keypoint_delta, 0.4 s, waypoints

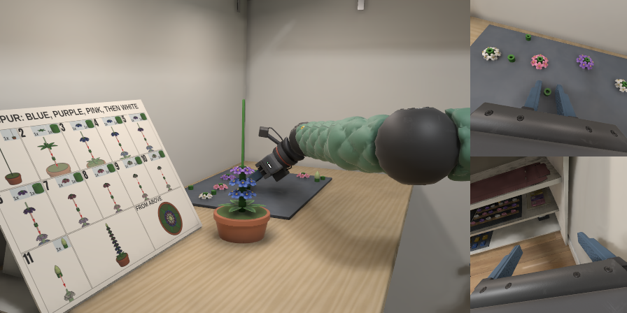R 702 517 1229, -74 54 40, 47 0 88, 110. L 39 295 1209, -70 64 33, 42 0 91, 28. Base. Camera 1082, 0 18 98, 100 -1 0

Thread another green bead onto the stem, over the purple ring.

R500500500 L501501499492500484507500517 B500500500
